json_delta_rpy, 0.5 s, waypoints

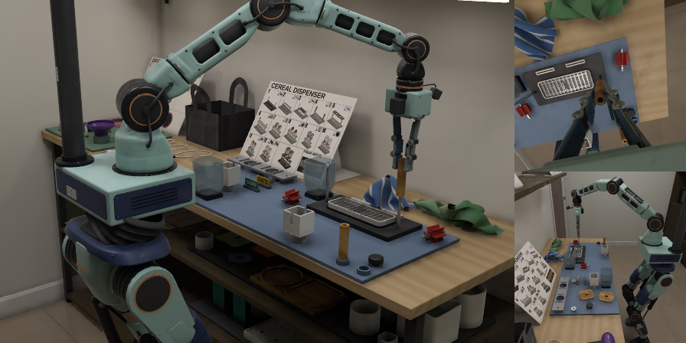R 572 -323 205, 0 0 -100, 0 -100 0, 21. Base. Camera -706 -1271 669, 62 73 -30, 76 -64 1

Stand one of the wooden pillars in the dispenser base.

{"arm": {"position": {"x": -0.5, "y": 0.5, "z": -51.8}, "rotation": {"roll": -0.1, "pitch": -0.1, "yaw": 0.0}, "grip": 0.07}, "base": {"forward": 0.0, "left": -0.1, "turn_left": 0.0}}
